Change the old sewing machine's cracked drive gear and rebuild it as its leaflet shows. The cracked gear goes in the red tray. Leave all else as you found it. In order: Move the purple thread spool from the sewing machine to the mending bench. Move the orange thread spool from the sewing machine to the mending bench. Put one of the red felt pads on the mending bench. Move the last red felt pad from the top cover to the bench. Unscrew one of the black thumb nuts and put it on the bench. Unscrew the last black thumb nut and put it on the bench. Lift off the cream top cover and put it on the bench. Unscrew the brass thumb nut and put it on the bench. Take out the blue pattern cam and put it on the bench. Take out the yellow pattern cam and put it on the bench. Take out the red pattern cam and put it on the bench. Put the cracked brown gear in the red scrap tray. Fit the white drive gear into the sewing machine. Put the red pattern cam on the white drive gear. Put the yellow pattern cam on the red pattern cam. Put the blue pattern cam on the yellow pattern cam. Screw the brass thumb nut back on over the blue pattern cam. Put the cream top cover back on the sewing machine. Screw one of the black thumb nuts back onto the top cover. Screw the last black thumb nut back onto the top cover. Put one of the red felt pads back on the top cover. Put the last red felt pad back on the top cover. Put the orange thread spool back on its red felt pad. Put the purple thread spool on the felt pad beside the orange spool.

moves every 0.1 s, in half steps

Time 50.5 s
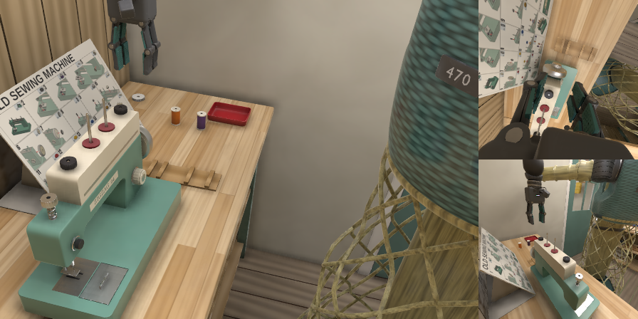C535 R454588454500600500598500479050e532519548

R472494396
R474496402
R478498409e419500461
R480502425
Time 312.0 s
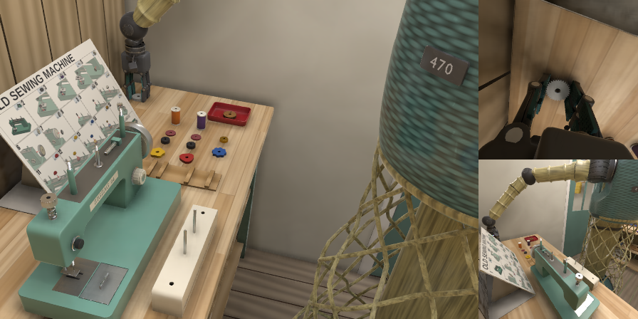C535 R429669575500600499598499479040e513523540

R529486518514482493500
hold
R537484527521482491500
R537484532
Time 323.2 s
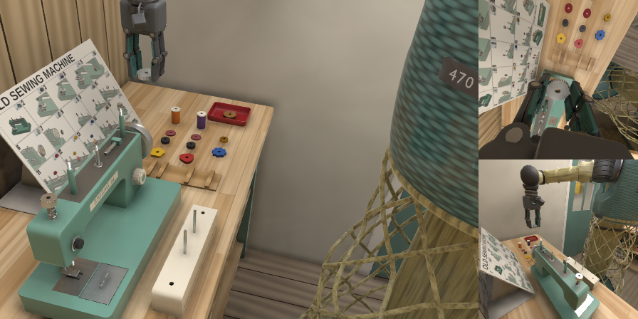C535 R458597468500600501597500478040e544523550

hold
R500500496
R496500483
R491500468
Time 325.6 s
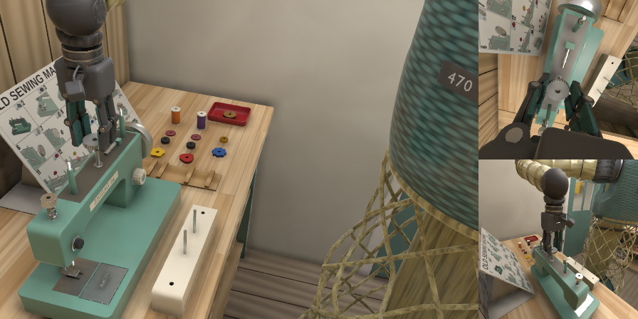C535 R443609415500600500598500478040e487517522

hold
hold
R501504498
R501508498
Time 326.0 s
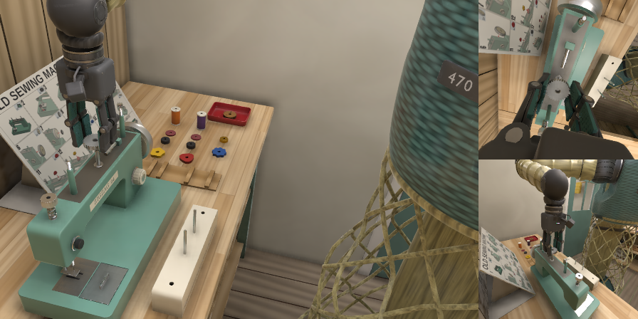C535 R443609415500600500598500478040e487517522

R500508500
R500508500
R502510501
R502510501
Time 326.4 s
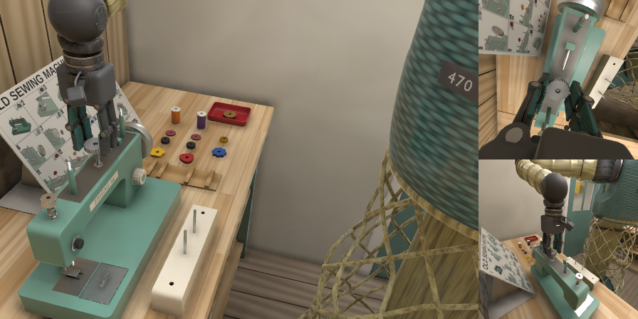C535 R443612416500600500598500478040e486517522

R501508498
R501508498
R501510498
R501508498
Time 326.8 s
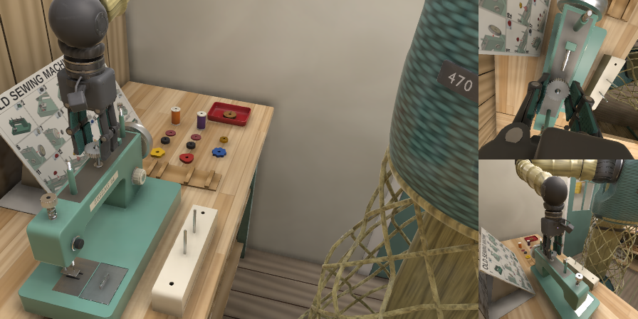C535 R443614416500600500598500478040e486517521

hold
hold
R501500498
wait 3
R502506501
R502512501
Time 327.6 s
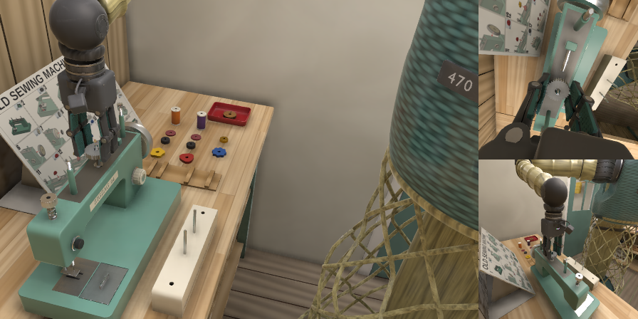C535 R443615416500600500598500478040e485517521

R500514500
R500514500
R503514499
R503514499
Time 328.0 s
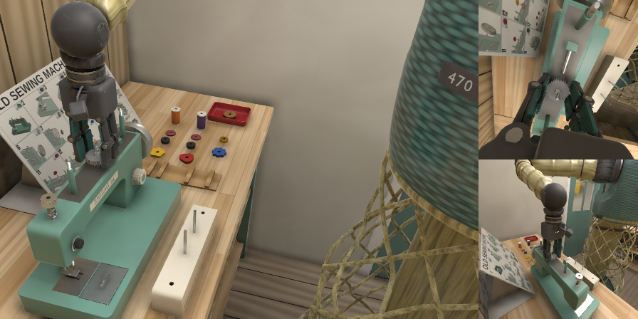C535 R443618416500600500598500478040e485518520

R500512500
R500512500
R500512500
R501512498500500500500
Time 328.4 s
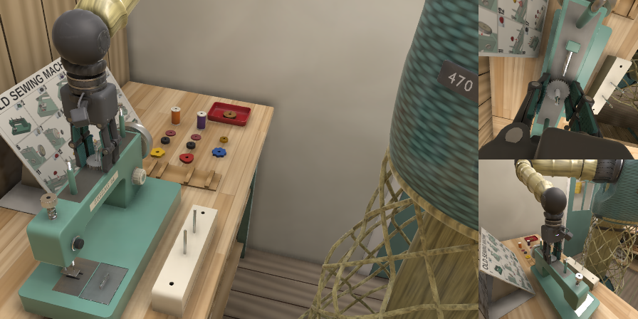C535 R443621416500600500598500479040e484518519

R501508498
hold
hold
R501504498
R501498498500500500516
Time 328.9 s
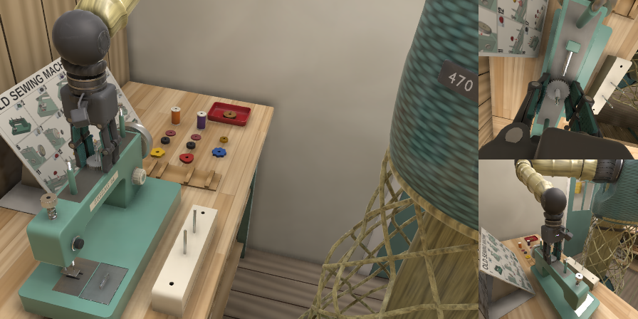C535 R443621416500600500598500479041e484518519

hold
hold
hold
hold
hold
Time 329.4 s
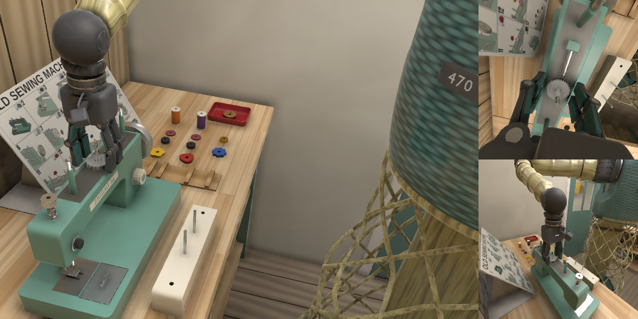C535 R443621415500600500598500479056e484518519

hold
hold
R502482501
R500464500
R501452498
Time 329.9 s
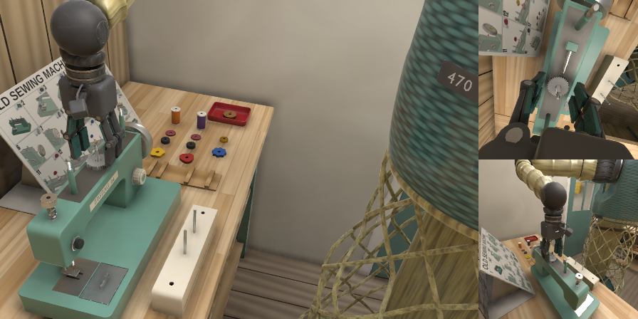C535 R443616416500600500598500478056e485518521

R501444496
R501438498
R503436503
R506446517
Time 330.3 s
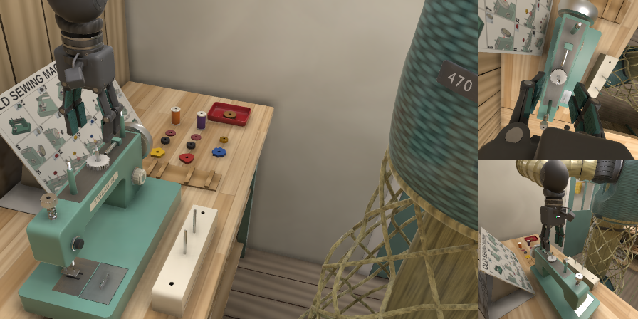C535 R444602416500600500598500479056e488515523

R512460535
R518480559
R524496576
R527500588e590512555
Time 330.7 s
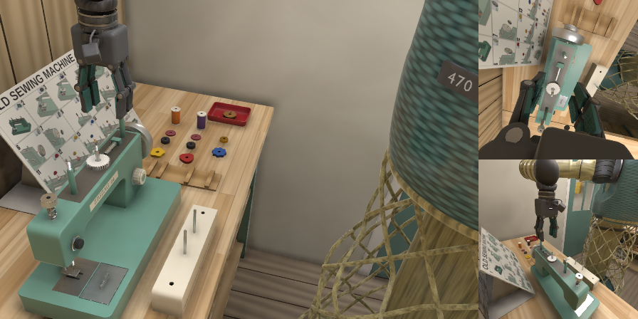C535 R448599430500600500598500479056e501517533

R530500592
R530498593
R529498591500500500503
R527500588
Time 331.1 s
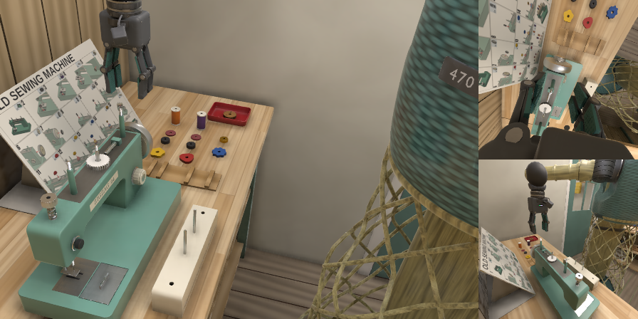C535 R454598451500600499598500479059e524521544

R528504586e591506530
R532516583503500499495
R534530578
R535544570
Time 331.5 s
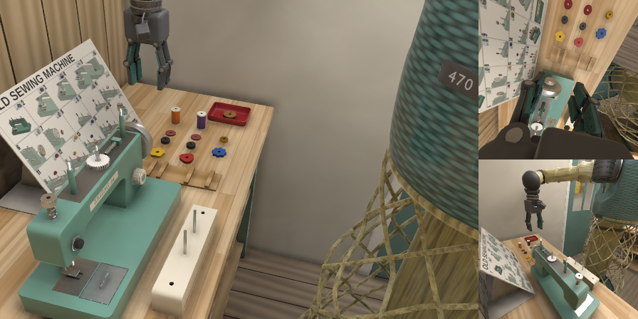C535 R460603470500600500598500479054e544522551

R535560563
R538572551
R538578541
R538582534
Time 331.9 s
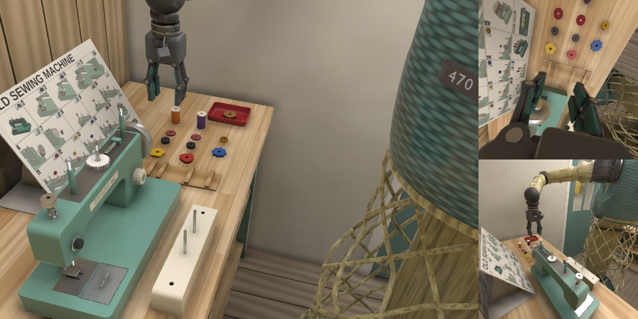C535 R468620481500600500598500479054e555522553

R535582531
R535578531
R533574530
R528570526
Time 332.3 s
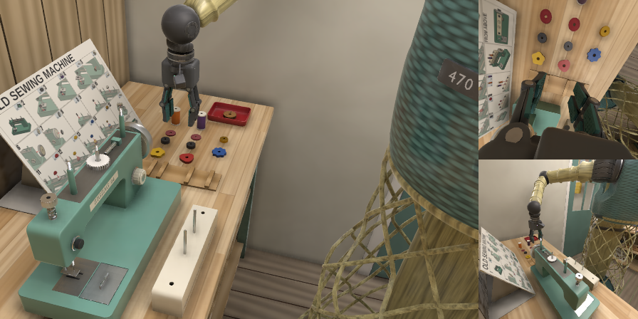C535 R476638488500600500598500479054e558522553

R522564520
R515558512
R510554508
R506550502
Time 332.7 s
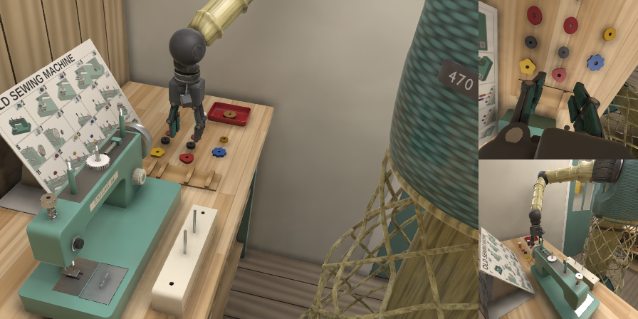C535 R479651491500600500598500479054e555522552

R502550501
R502550501
R500548500
R501538498
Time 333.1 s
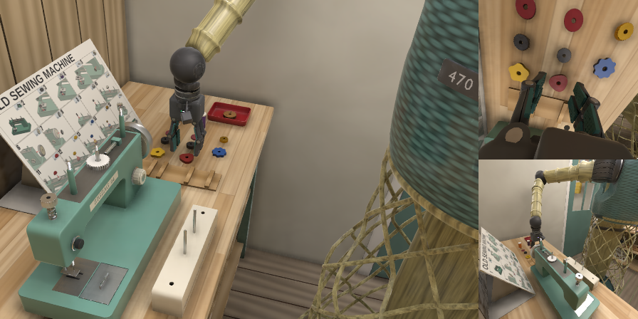C535 R479662491500600500598500479054e546524551

R501528498
R503514499
hold
R503498499
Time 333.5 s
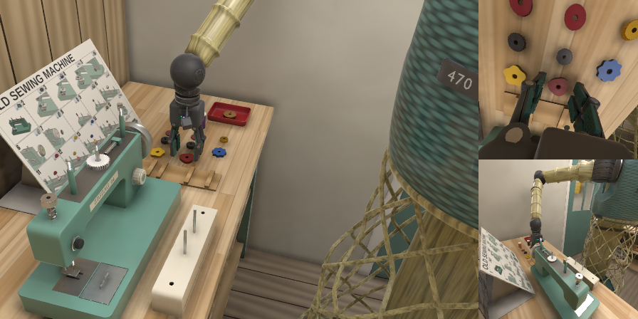C535 R479665491500600500598500479054e542524550

hold
R501500498
R501504496
R501508496
R499510497
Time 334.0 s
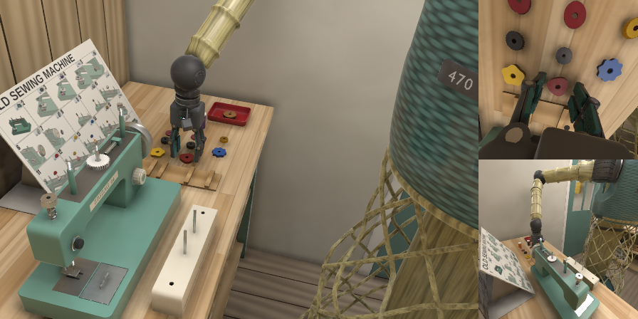C535 R479666491500600500598500479054e541524550

R498510499
R499510497
R501508498
R501504498
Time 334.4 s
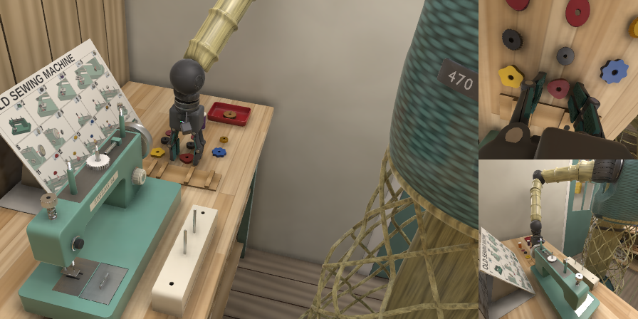C535 R479669491500600500598500479054e538524549

hold
hold
R501498498500500500477
R501498498
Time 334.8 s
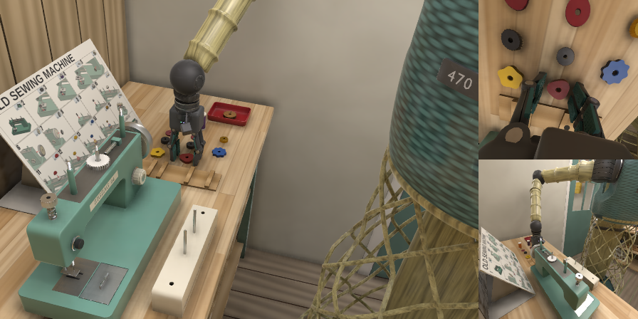C535 R479669491500600500598500479045e538524549

hold
hold
hold
hold
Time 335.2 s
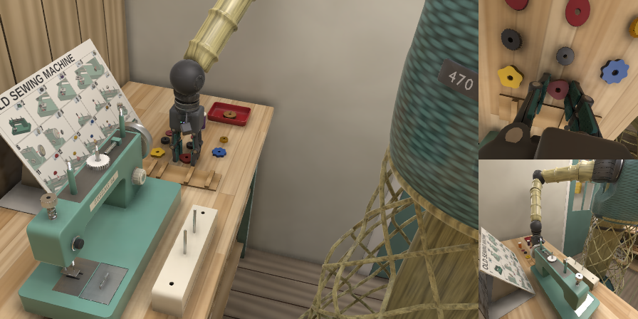C535 R479669490500600500598500479038e538524549

hold
R501490498
R501478498
R503466499
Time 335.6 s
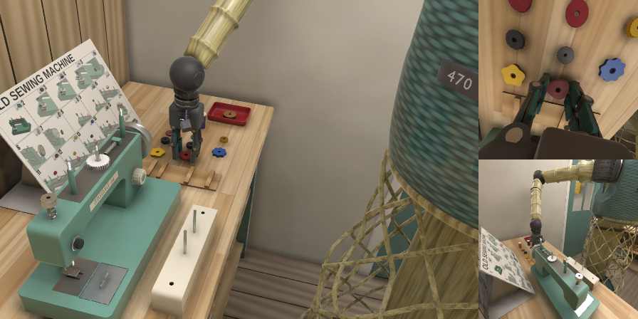C535 R479666490500600500598500479038e540524550

R503456499
R503448497
R503446497
R501446496
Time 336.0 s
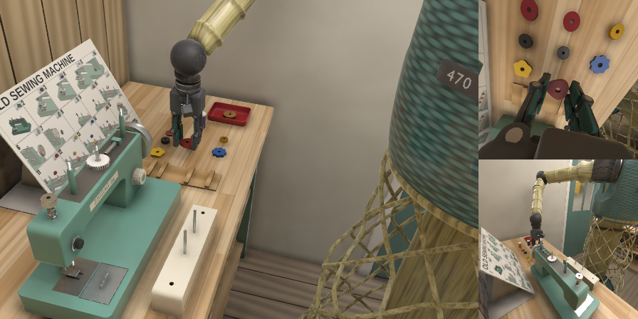C535 R479654490500600500598500479038e550523552

R498446495
R495446491
R490444487500498500500
R483438483500492500500
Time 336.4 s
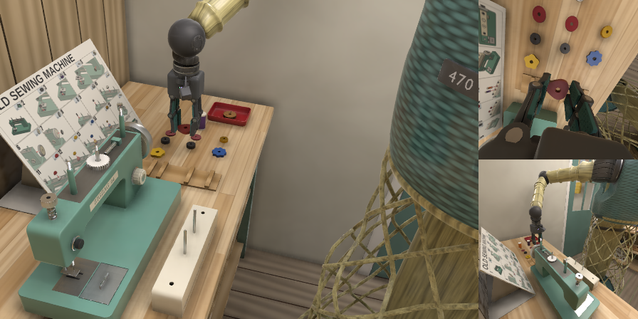C535 R477642488500600500598500480038e557522553

R475432482500490500500
R471424476500490500500
R469416470500490500500
R465414469500488500500
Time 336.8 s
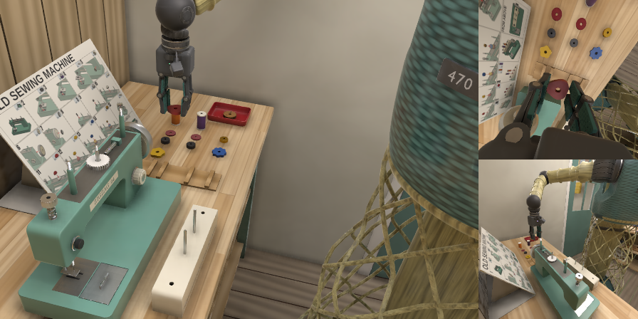C535 R471625483499600500599501488038e558521553

R463414468501488498500
R465416463501488498500
R465420458500486500500
R465430447500486500500
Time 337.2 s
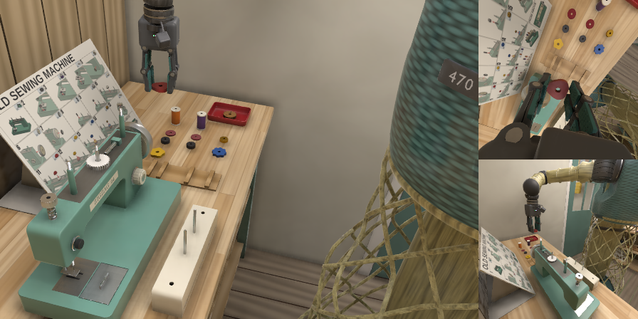C535 R463606475500600500600500498038e553522552

R466440435500486500500
R466456422500484500500
R467468414500482500500
R469480410500484500500
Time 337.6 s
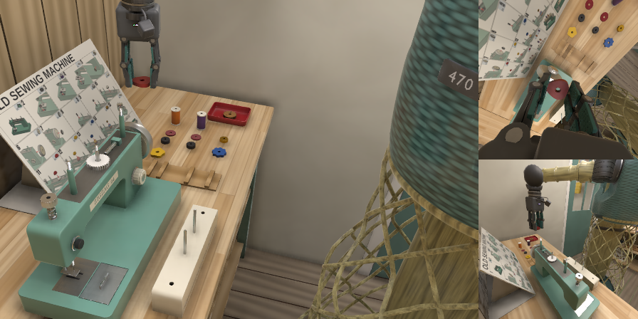C535 R456598458500600500599500510038e536521549

R468488406500484500500
R470494407500484500500
R472498407498484499500
R474500408498486499500
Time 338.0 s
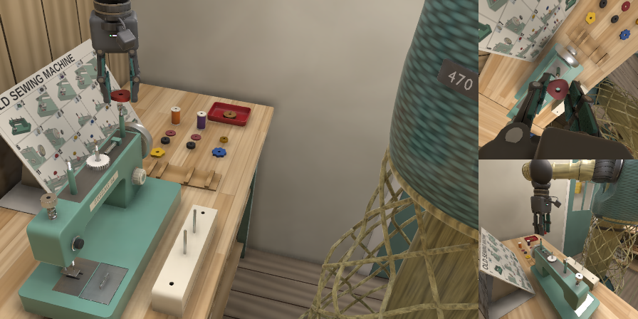C535 R450597437501600500597499522038e514519540

R475500411499486502500
R478498420499486502500
R482500432500488500500
R486504447500490500500
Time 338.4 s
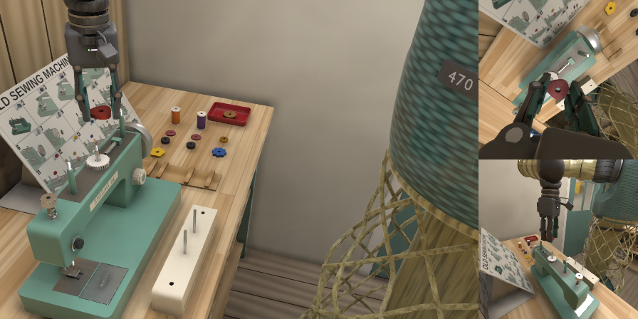C535 R445597421500600501595499532038e495516529

R488510459497492501500
R491518473
R496526483
R498528493500500500500
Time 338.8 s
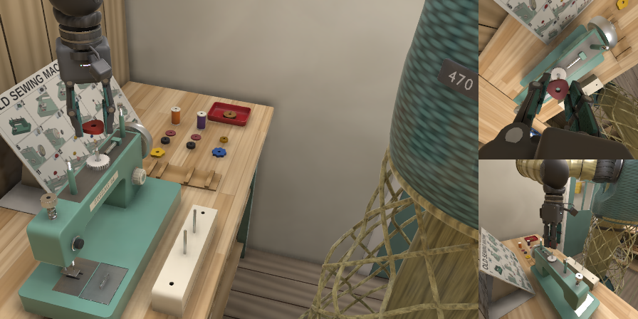C535 R443602415500600500594500534038e489516524

R499528497
R501528498
R501524498
R501512498
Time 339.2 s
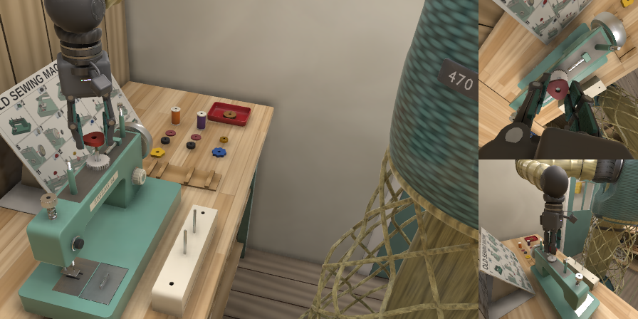C535 R443608415500600500594500534038e487517522

hold
hold
R502502501
R504506501
R502508501
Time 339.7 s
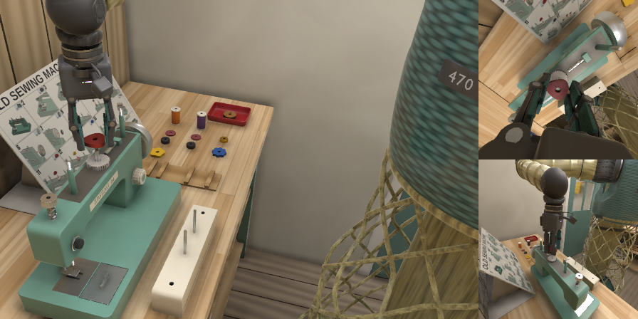C535 R443609415500600500594500534038e487517522

R501508498
R501508498
R503508499
R502508501
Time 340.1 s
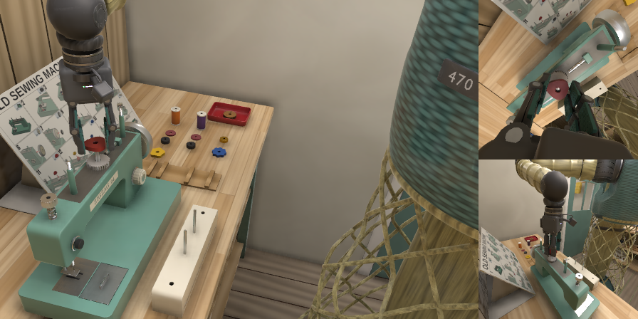C535 R443611415500600500594500534038e486517522

R502510501
R500510500
R500508500
R501504498
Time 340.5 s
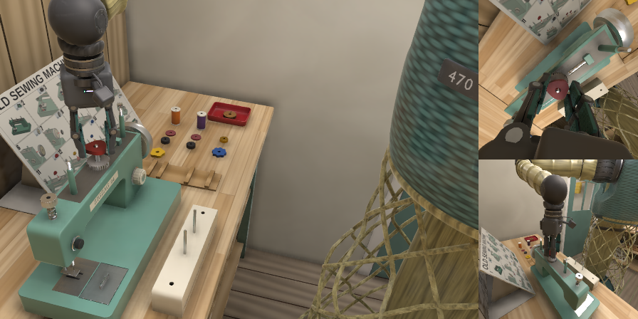C535 R443613416500600500594500534038e486517522

hold
hold
R503506499
R502512501
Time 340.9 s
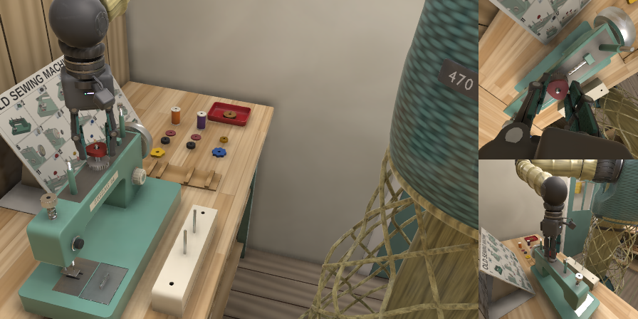C535 R444614415500600500594500534038e486518521

R500514500
R500514500
R502514501
R502514501
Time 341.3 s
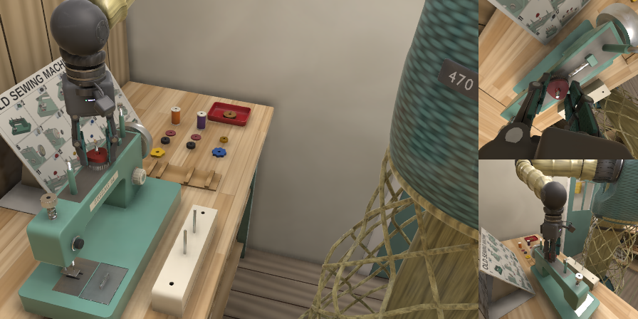C535 R444617415500600500594500534038e485518521

R500514500
R500512500
R502506501
hold
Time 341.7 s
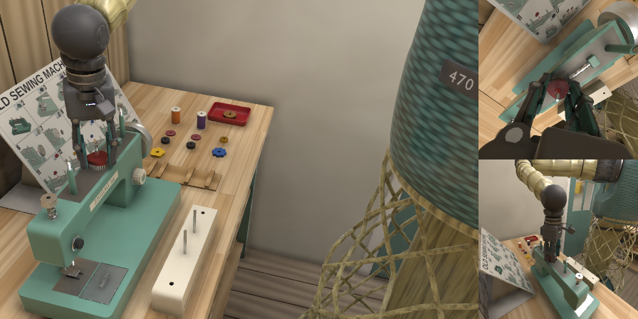C535 R443619415500600500594500534038e485518520

hold
hold
R502502501502500501517
hold
R500500500500500500500
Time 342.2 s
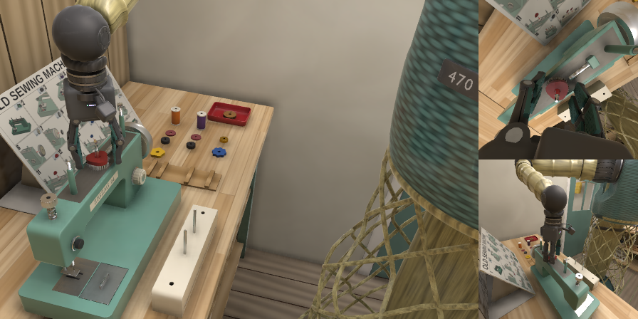C535 R444619416500600500594500534055e485518520

hold
hold
hold
R501482498
R501464496
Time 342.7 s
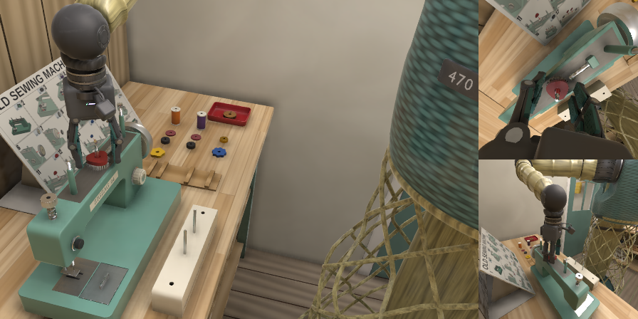C535 R443618416500600500594500534055e485518521

R501450496
R502440501
R503434503
R505438509500502500500
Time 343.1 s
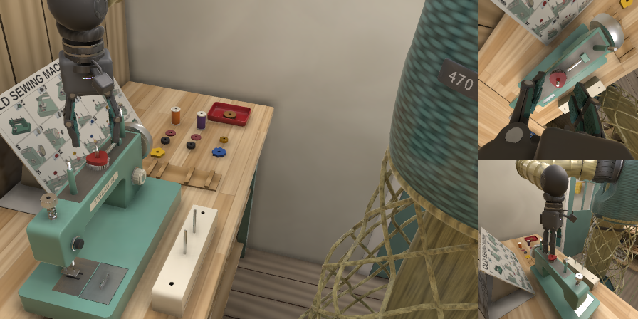C535 R444605416500600500594501534055e488516523

R511454532500510500500
R518476559500518500500
R525492579500522500500
R527498590501526498500
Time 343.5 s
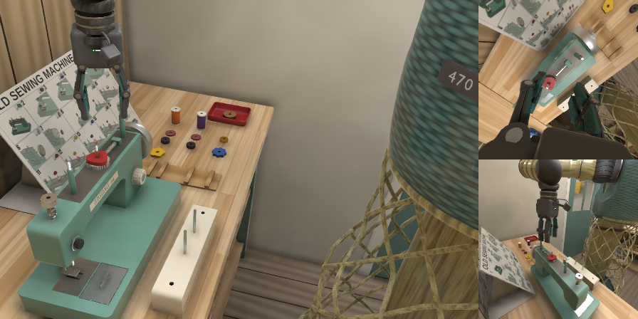C535 R447598428499600499597501523055e501517533

R528500593501528498500e595510553
R529502591500526500500
R530504592502526501500
R530504593503528499500
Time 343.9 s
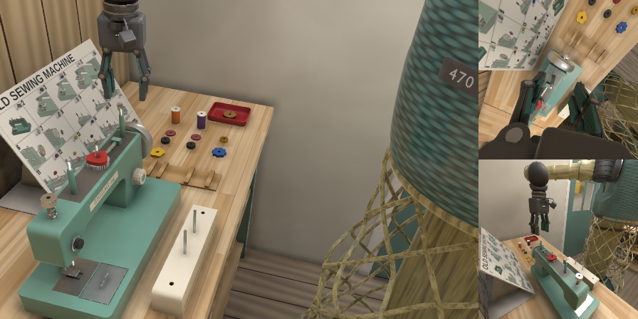C535 R453599448499600499600501503055e523520544

R528510593501528498500e597504532
R527520590500528500500
R522534586502524501500
R516548579502516501500
